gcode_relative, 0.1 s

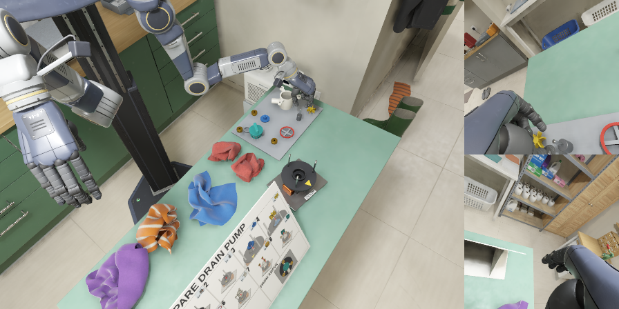R 544 -59 527, 0 0 -100, 100 0 0, 96, tips 15 -12 123, 21 106 124, 4 106 125, -13 107 122, -28 104 102. L 279 634 98, 0 0 -100, -68 -74 0, 11, tips 15 -28 125, 15 -65 126, 6 -43 74, -10 -40 66, -21 -39 60. Base. Camera 929 82 966, -54 20 -82, 44 90 -7

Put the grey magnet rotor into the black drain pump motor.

T2 G91 G1 X-0.1 Y0.0 Z-4.8 A0.0 B0.0 C0.0 S10.8
